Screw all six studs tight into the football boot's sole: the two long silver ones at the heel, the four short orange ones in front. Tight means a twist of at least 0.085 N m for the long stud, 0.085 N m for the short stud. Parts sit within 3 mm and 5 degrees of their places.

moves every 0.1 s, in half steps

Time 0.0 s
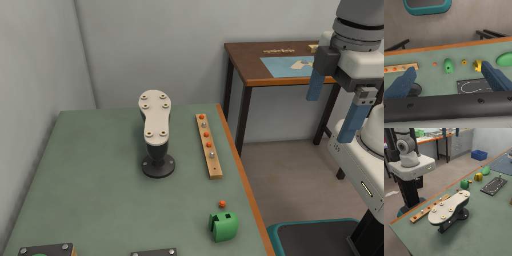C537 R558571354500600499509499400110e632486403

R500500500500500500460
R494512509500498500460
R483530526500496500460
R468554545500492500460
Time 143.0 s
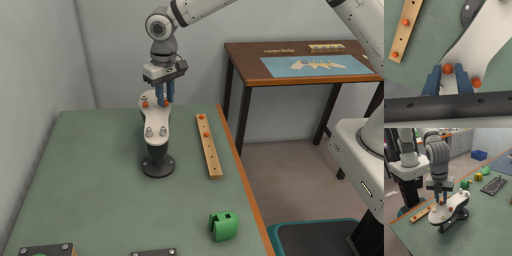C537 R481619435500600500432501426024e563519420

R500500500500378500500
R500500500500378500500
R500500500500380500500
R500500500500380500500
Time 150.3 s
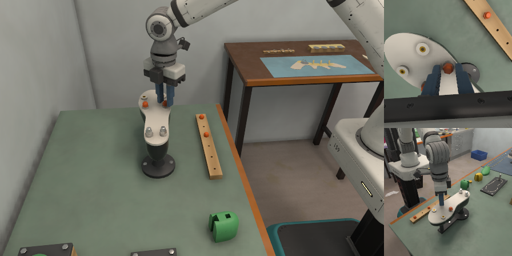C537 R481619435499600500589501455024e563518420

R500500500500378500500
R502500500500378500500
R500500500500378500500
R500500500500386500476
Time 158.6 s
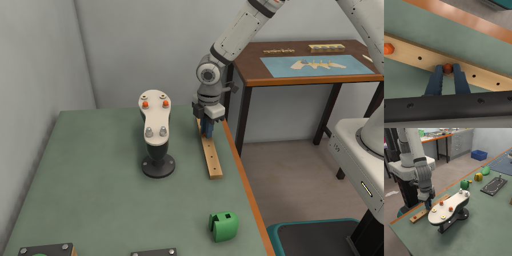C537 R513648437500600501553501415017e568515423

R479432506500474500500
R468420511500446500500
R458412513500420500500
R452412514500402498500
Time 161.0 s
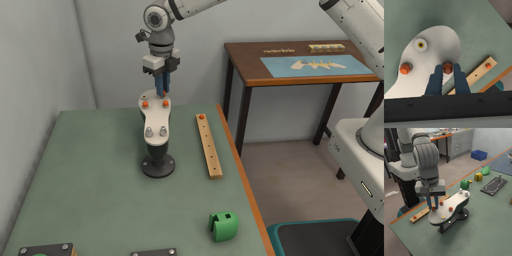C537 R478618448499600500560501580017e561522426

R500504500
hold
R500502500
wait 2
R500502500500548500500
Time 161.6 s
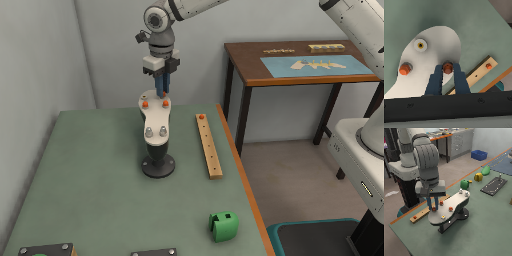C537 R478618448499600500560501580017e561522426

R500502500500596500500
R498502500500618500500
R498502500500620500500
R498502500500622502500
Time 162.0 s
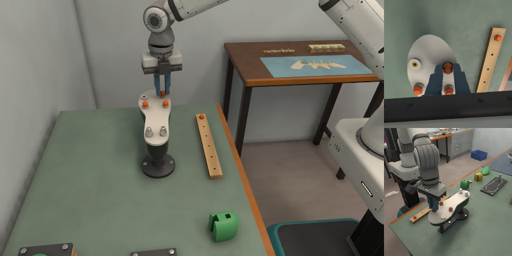C537 R478618448500600500598500518017e561523426

R498502500500622502500
R498502500500622502500
R498502500500620500500
R500500500500620500500
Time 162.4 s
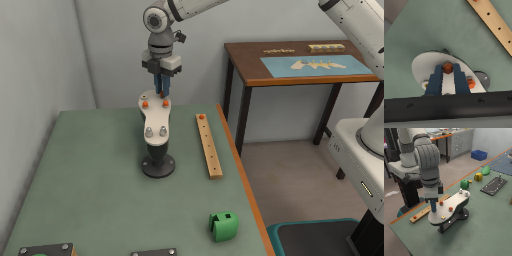C537 R478618448500600501577501437017e561523426

R500500500500620502500
R500500500500622502500
R500500500500620502500
R500500500500620500500
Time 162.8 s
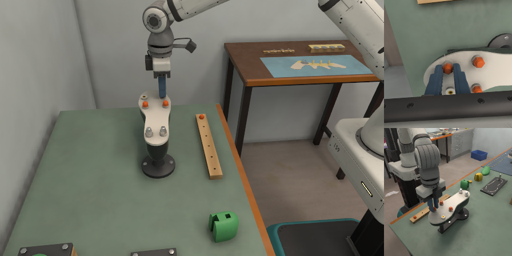C537 R478618448500600501502501400017e561523426

R500500500500620500500
R500500500500620500500
R500500500500620502500
R500500500500620502500
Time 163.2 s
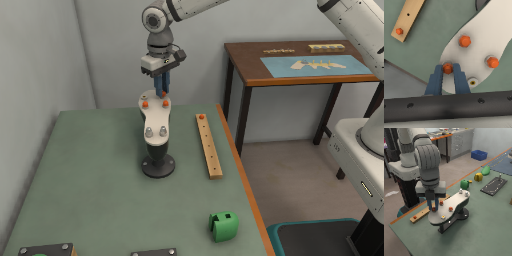C537 R478618448501600501425501433017e560523426

R500500500500620502500
R502500500500622500500
R502500500500622500500
R502500500500620502500
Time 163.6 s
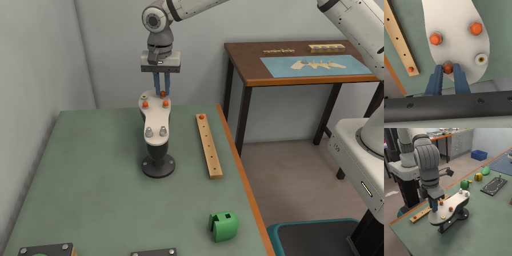C537 R478619448501600500401501514017e561523426

R500500500500620502500
R500500500500620500500
R500500498500620500500
R500500498500620502500
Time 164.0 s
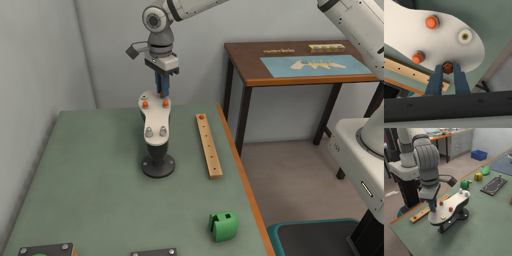C537 R478619448501600499446501584017e561523426

R500500498500612502500
R500500498500572502500
R500500500500530500500
hold
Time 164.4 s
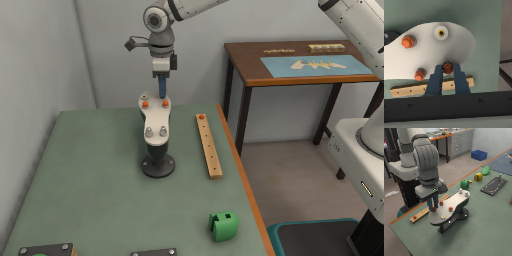C537 R478619448500600499497501600017e561523426

hold
R500500500500498500514
R500500500500498500507
hold
hold
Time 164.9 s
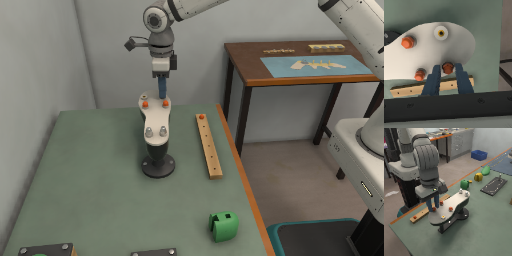C537 R478619448500600499496501600024e561523426

R500500500500492500500
R500498500500452500500
R500498500500408500500
R500500500500384500500
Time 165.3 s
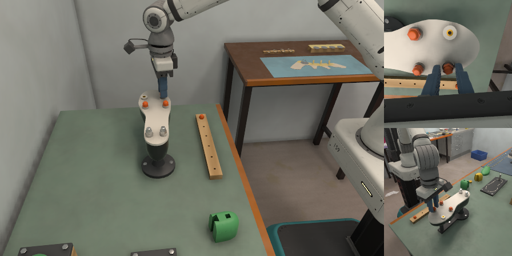C537 R478619448500600499464501593024e561523426

R500500500500380498500
R500500500500378498500
R500500500500378500500
R502500500500378500500
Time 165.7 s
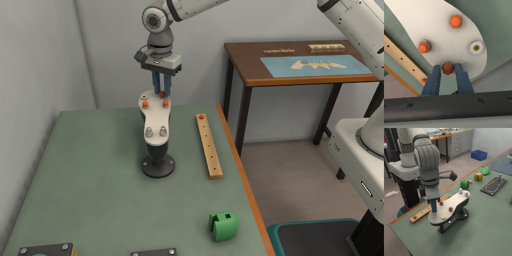C537 R478619448501600500406501533024e561523426

R500498500500378498500
R500498500500378498500
R500500500500380498500
R502500500500380500500
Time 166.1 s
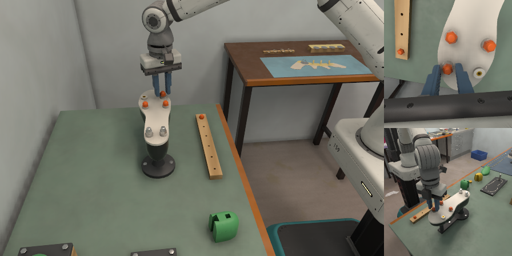C537 R478619448501600501414501449024e561523426

R500500500500378500500
R500500500500378498500
R500498502500378498500
R500500500500378500500
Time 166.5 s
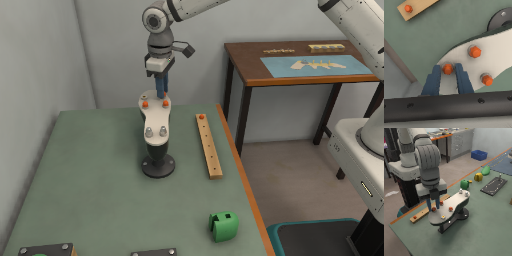C537 R478619448500600501484501401024e561523426

R500500500500378500500
R500498500500378500500
R500498500500378498500
R500498500500380498500
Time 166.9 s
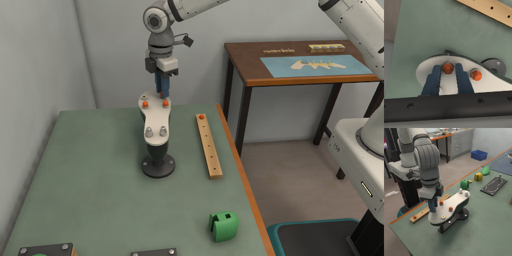C537 R478619448500600501565501424024e561523426

R500500500500380500500
R500500500500378500500
R500500500500378500500
R500500500500378500500
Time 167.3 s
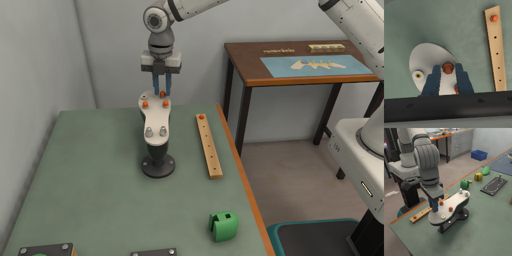C537 R478619448499600500600501501024e561523426

R500500500500386500476
R502498500500428500500
R500498500500472500500
hold
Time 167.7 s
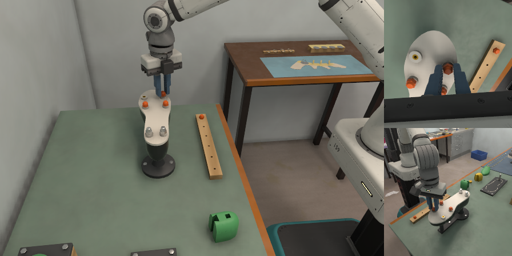C537 R478619448499600500585501553018e561523426

R500500500500508500500
R500500500500550500500
R500500500500594500500
R500500500500616500500
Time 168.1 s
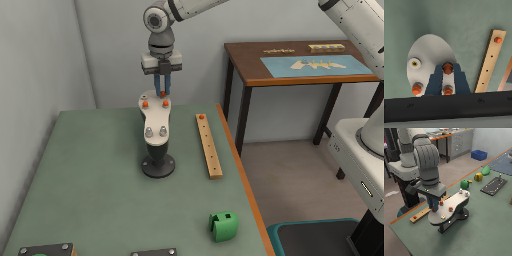C537 R478619448499600500598501522017e561523426

R500500500500620502500
R500500500500622502500
R500498500500622500500
R500498500500622500500
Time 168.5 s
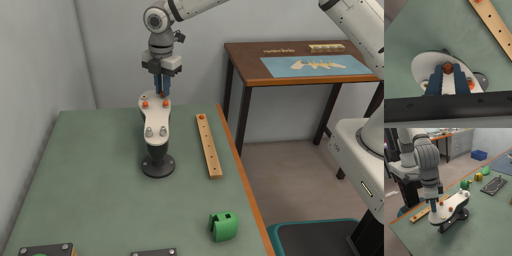C537 R478619448500600500580501440017e561523426

R500498500500622500500
R500498500500622502500
R500498500500622502500
R500498500500620502500
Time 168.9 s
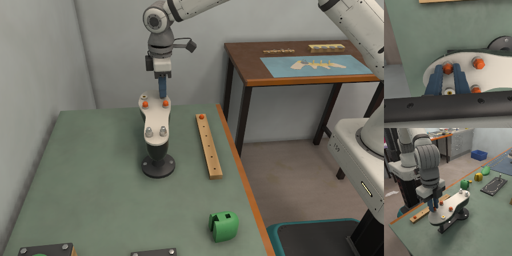C537 R478619448500600501505501400017e561523426

R500498500500620500500
R500498500500622500500
R500498500500622500500
R500498500500622502500
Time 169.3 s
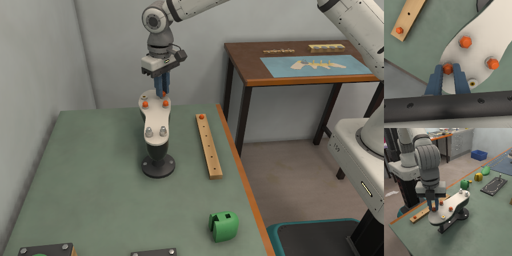C537 R478619448501600500427501432017e560523426

R500498500500622502500
R500498500500622502500
R500498500500622502500
R500498500500622502500
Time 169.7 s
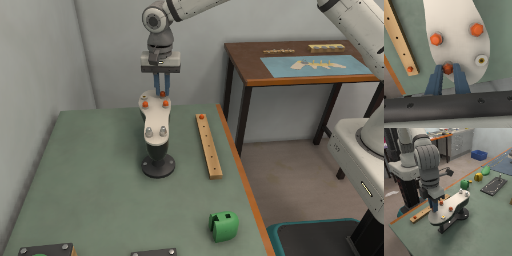C537 R478619448501600500401501512017e561523426

R500498500500622500500
R500498500500622500500
R500498498500622502500
R500498498500622502500
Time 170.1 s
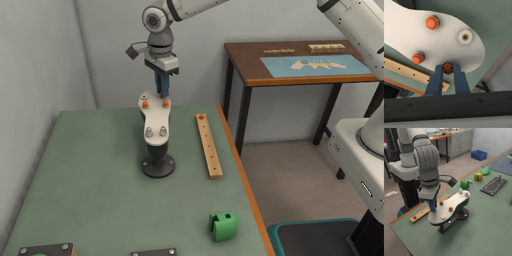C537 R478619448501600499446501584017e561523426

R500498500500612502500
R500498500500572500500
R500498500500530500500
hold
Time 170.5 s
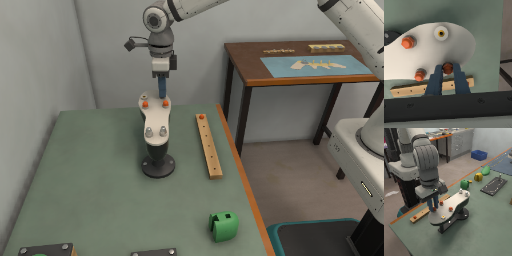C537 R478619448500600499497501600017e561523426

hold
R500498500500498500515
R500498500500498500507
hold
hold
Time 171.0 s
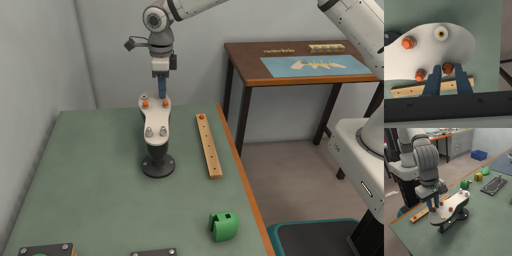C537 R478619448500600499496501600024e561523426

R500500500500492500500
R500500500500452500500
R502500500500408500500
R502500500500384500500
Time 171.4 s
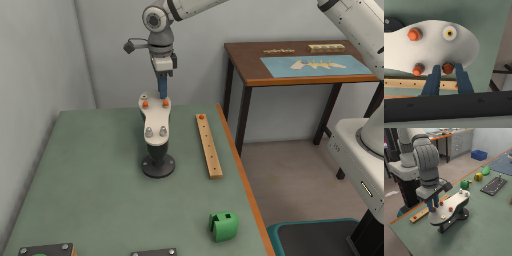C537 R478619448500600499464501593024e561523426

R500500500500380500500
R500500500500378500500
R500500500500378498500
R502500500500378498500
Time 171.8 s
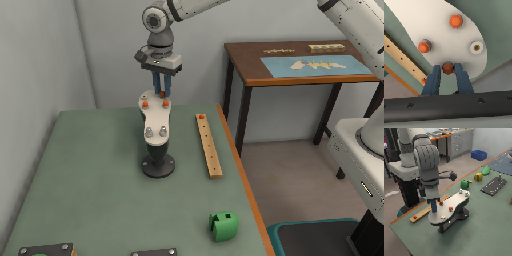C537 R478619448501600500406501533024e561523426

R500500500500378500500
R500500500500378500500
R500498500500380500500
R500500500500380498500
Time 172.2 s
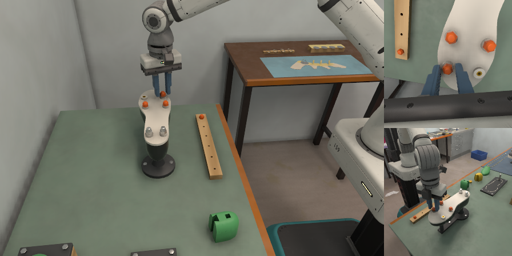C537 R478619448500600500414501449024e561523426

R500500500500378498500
R500500500500378500500
R500498500500378500500
R502498502500378500500
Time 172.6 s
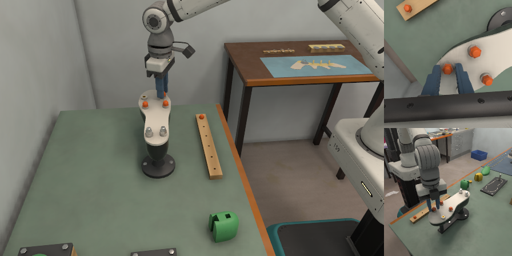C537 R478619448500600501484501401024e561523426

R500500500500378500500
R500500500500378500500
R500498500500378498500
R500498500500380498500
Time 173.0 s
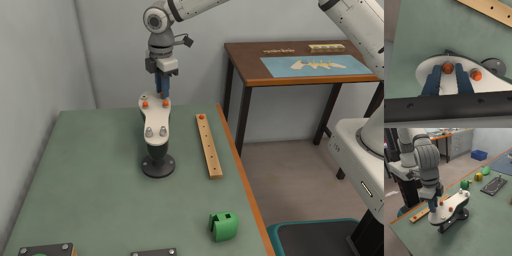C537 R478619448500600500565501424024e561523426

R500500500500380500500
R500500500500378500500
R500500500500378500500
R500500500500378500500
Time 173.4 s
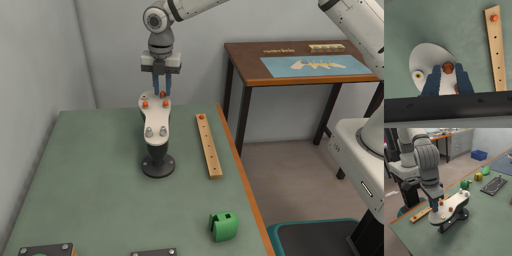C537 R478619448499600500600501501024e561523426

R500500500500386500476
R502498500500428500500
R500498500500472500500
hold
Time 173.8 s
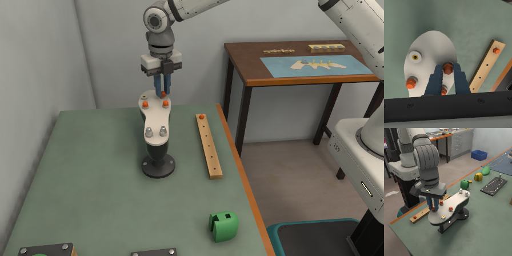C537 R478619448500600500585501553017e561523426

R500500500500508500500
R500500500500548500500
R500500500500592502500
R500500500500616502500
